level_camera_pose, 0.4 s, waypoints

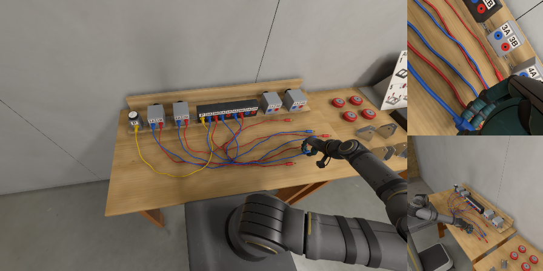R 447 671 388, 10 99 6, -29 -3 96, 11, tips 12 26 105, 20 48 106, 5 50 105. Base. Head -9 55. Camera 1553, 0 82 58, 100 0 0
R612668347510599506471497596011t500500500i500500500m500500500 B500500500 E500500

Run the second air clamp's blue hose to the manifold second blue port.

R598653357507599509433498574000t503519493i498492497m499491496
